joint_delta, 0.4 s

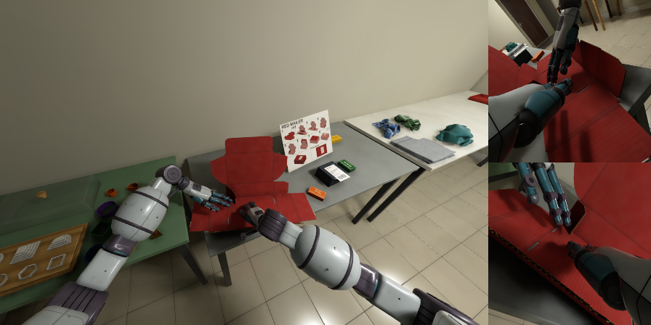R joints 33 35 -54 120 11 -77 49, 511 -51 778, -6 -1 -100, 98 21 -6, 35, tips 72 128 92, 37 177 120, 6 190 126. L joints 34 29 -19 94 68 -87 -65, 613 196 802, 1 0 -100, -6 100 0, 35, tips 72 -128 91, 38 -178 119, 7 -190 126. Torso joints 532. Base. Head 0 42. Camera 155 0 1516, 74 0 -67, 0 -100 0

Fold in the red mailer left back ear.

R510494502483539480490485t500500500i500501500m500487513 L504495495497495502503499t500500500i500500500m500500500 B500500500
